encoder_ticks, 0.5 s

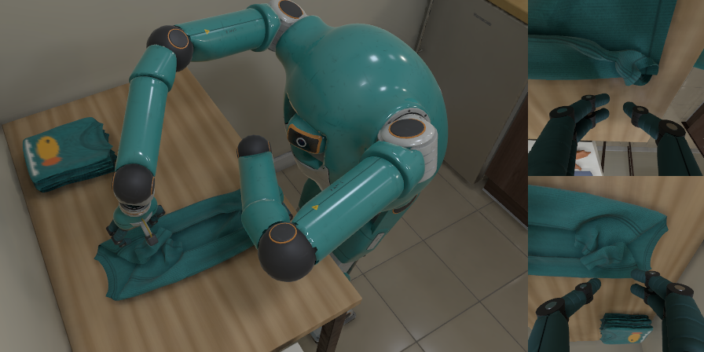R joints 128 20 -108 61 111 -84 53, 567 -5 917, 7 -29 -95, 99 12 3, 41, tips 0 -30 145, 12 28 147, -12 28 146. L joints 106 42 -89 132 -91 95 -67, 293 118 846, -1 34 -94, -100 0 1, 18, tips 0 18 145, 12 -17 146, -12 -17 146. Torso joints 428. Base. Camera 611 640 1793, -32 -56 -76, -87 49 0
3508,2278,814,2738,3310,1098,2657,41,0,-30,145,12,28,147,-12,28,146,3252,2525,1035,3550,1011,3133,1286,18,0,18,145,12,-17,146,-12,-17,146,428,0,0,2048

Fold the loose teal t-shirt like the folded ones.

3508,2278,814,2738,3311,1098,2656,41,0,-30,145,12,29,147,-12,28,146,3242,2476,1027,3522,996,3131,1307,18,0,18,145,12,-17,146,-12,-17,146,428,0,0,2048
